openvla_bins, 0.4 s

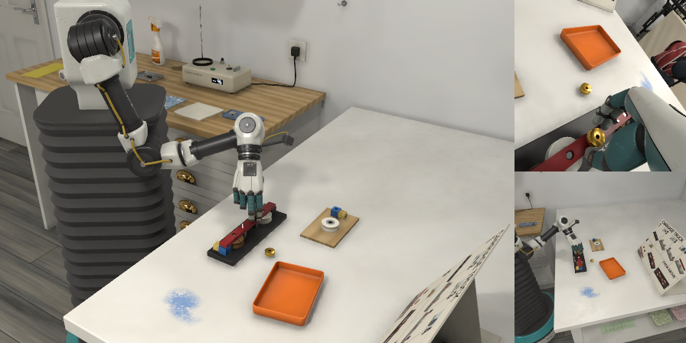R -6 107 1419, 0 88 47, 0 47 -88, 31, tips 15 24 124, 24 70 125, 6 70 125, -10 40 66, -21 39 59. Base. Camera 825, 1 -88 -47

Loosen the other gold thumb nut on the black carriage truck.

128 128 128 128 128 128 56 128 130 128 128 123 128 128 123 128 128 128 128 128 128 128 128 128 128
